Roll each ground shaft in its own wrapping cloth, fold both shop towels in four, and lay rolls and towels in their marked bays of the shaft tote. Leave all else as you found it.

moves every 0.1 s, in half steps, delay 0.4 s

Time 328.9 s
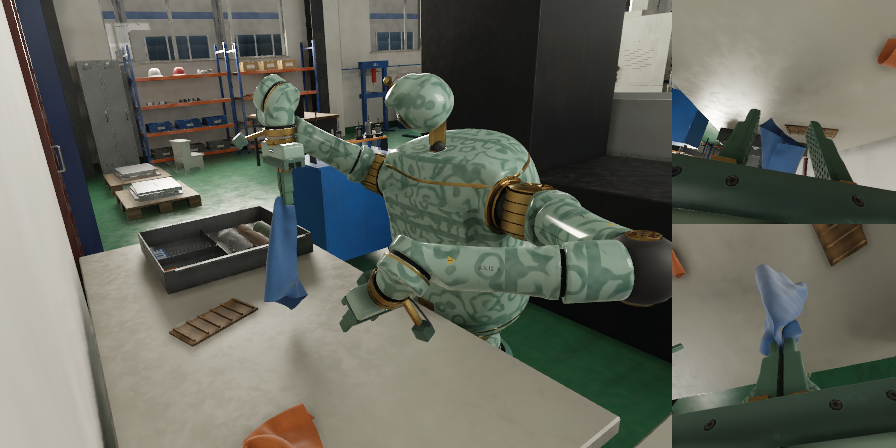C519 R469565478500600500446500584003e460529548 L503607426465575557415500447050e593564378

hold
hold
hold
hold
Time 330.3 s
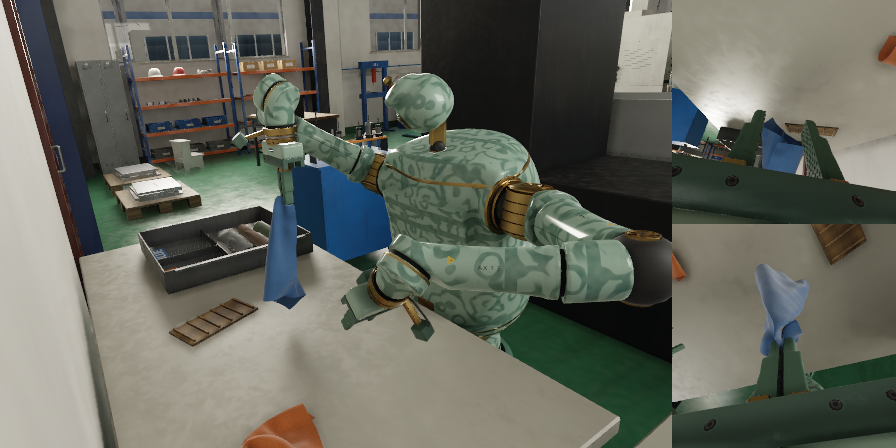C519 R470564478500600500450500586003e461529547 L502606426465574557415500447040e593564378

R506490493500526500500 L488486507506500504500
R508490493500526500500 L488486509508500503500e496496500
R508490493500528500500 L488488509507500506500
R508490493500528500500 L488488509507500506500
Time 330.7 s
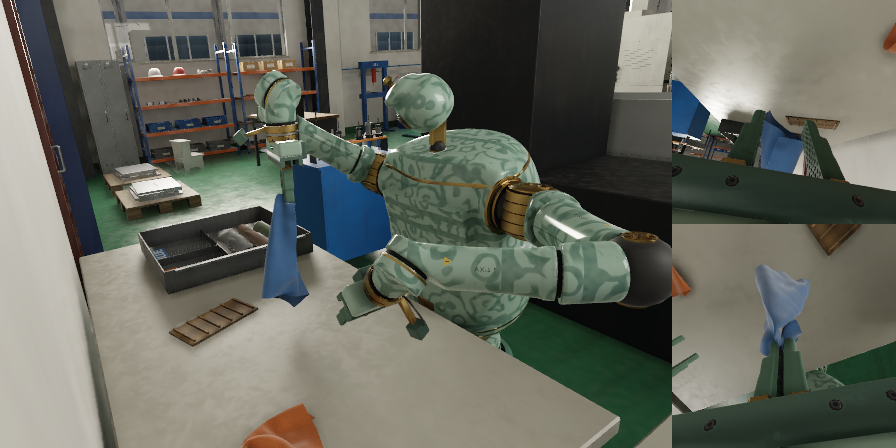C519 R471563477500600500464500593003e461528546 L500604427463571560415500448040e592564378

R508490493500526500500 L488486509506500504500
R506492493500526500500 L488486507508500503500
R506492493500526500500 L488486507508500503500
R506490493500526500500 L488488509507500506500
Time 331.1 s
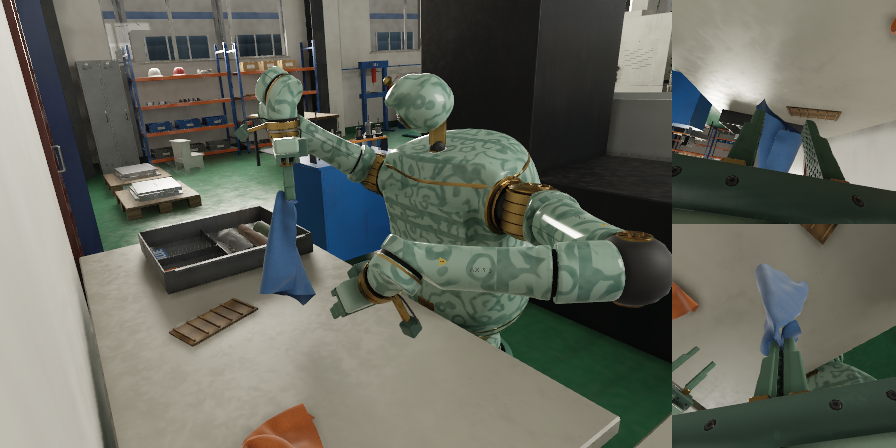C519 R472561475500600501483499599003e462527543 L497601429461567563415500447040e590564378

R508490493500526500500e502502489 L488488509507500506500
R508490493500526500500e501504487 L488486509506500504500
R506492493500526500500 L488486507506500504500
R506492493500528500500 L488486507506500504500
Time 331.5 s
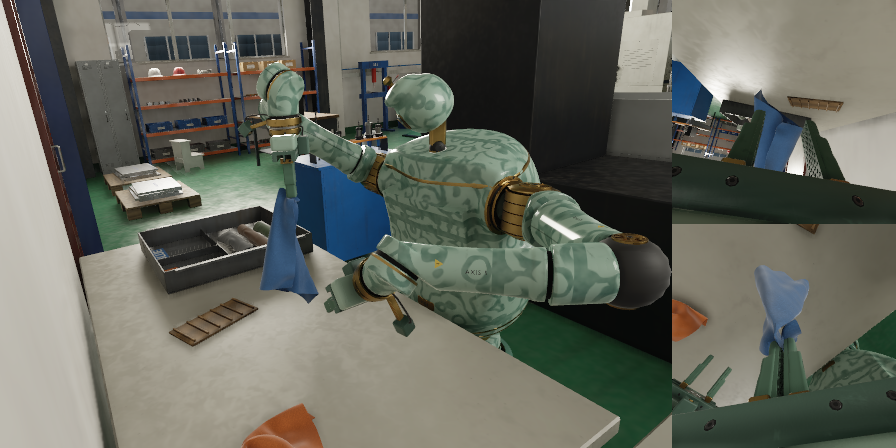C519 R473559473500600501503499600003e463527541 L495599430459562567415500448040e589564378

R508492493500528500500 L488486509508500505500
R508490493500526500500 L488486509508500505500
R508490493500526500500 L488488507506500504500
R506490493500526500500 L488486507506498504500
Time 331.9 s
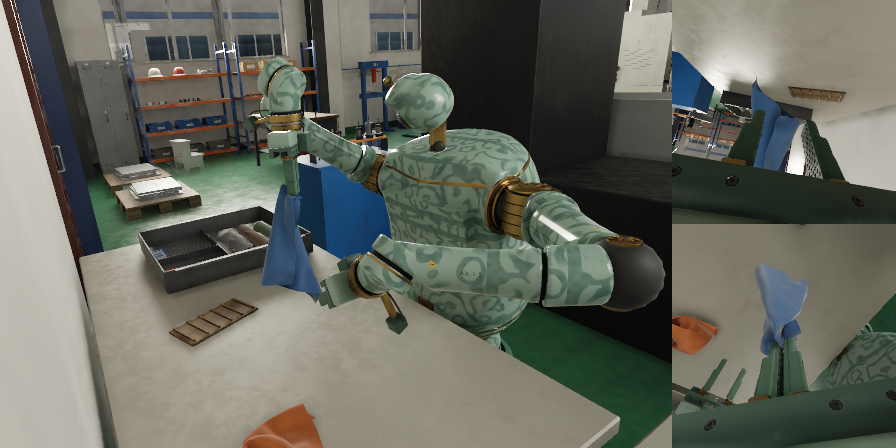C519 R474557472501600501522499598003e464527539 L492596432457558569415500448040e587565378

R506490493500526500500 L488486507506498504500
R508490493500526500500 L490486508506500504500
R508490493500528500500 L490486508508500505500e492516501
R506492493500528500500 L488486509508500505500e494522500
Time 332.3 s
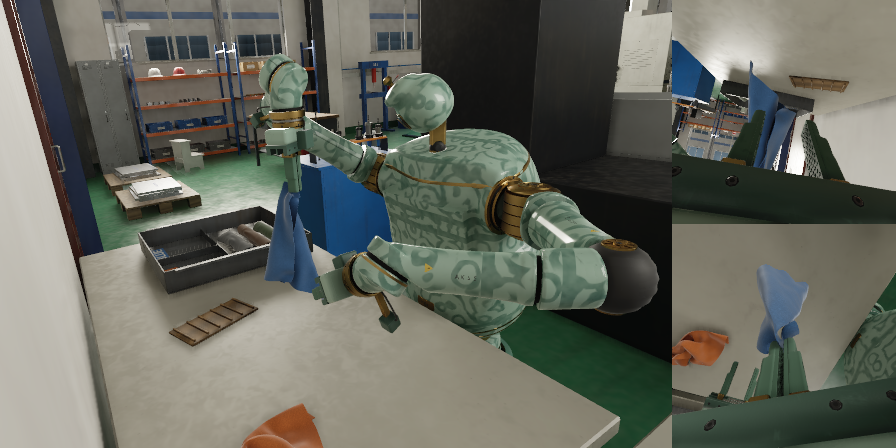C519 R475556470501600501540499591003e465526537 L489594433456553572415500448040e585566378

R506492493500526500500 L488488509506500504500e494520500
R506492493500522500500 L490488506506500504500e492514501
R505492496498520501500 L491488505506500504500e494512500
R506494498501514502500 L495492504e494512500
